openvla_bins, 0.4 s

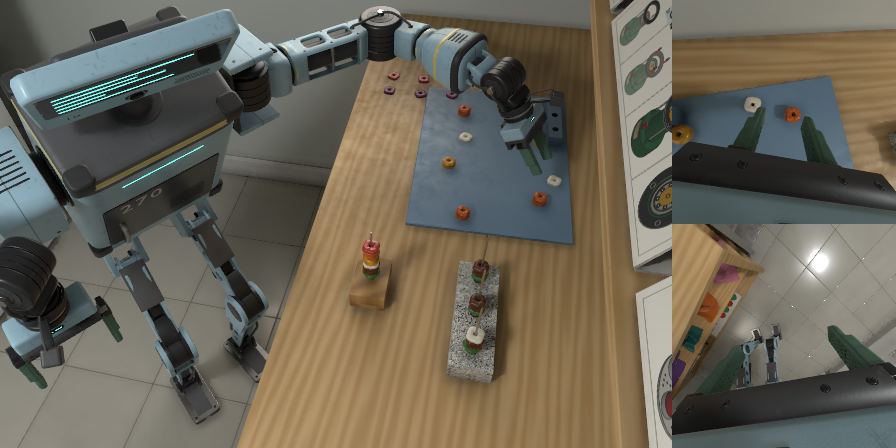R -385 197 925, 4 65 76, -78 50 -38, 110. L 446 -135 1346, 50 77 40, -56 64 -53, 48. Base. Camera 1055, -4 -65 -76

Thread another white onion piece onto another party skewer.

128 128 128 128 128 128 255 166 131 160 128 131 130 111 128 128 128
